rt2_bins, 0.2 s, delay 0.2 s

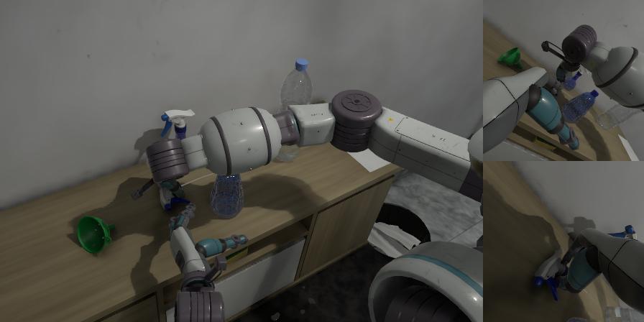R 790 291 25, -1 -38 -93, 100 -3 0, 17, tips 21 28 153, 24 76 155, 9 54 82. L 565 300 101, 40 -86 -31, -91 -42 0, 119, tips 21 14 152, 30 -130 153, 6 -130 154. Camera 30 639 889, 59 -44 -68, -54 -84 7

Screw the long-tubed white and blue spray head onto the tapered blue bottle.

0 128 129 148 128 128 128 251 128 128 128 128 128 128 128 129 127 128 128 128 128 128 128 0 128 128 128 128 128 128 128 128 128
